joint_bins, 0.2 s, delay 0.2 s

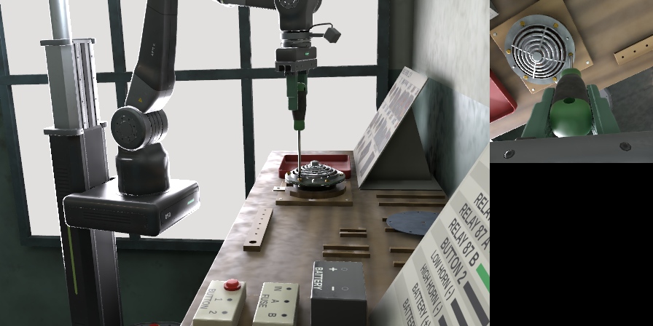R joints 5 26 73 0 81 4, 543 -108 225, 0 0 -100, -16 -99 0, 31. Torso joints 424. Base. Camera 893 -1253 378, -38 90 -23, 92 38 -4

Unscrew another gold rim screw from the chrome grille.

128 128 127 128 128 43 50 128 128 128 128
